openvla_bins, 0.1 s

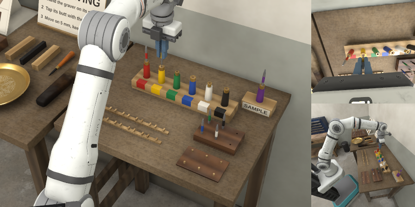R 20 -156 1483, 0 74 68, 87 33 -36, 6. Base. Camera 1039, -1 -74 -68

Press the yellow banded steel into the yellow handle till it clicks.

128 130 130 128 128 128 1 128 128 128
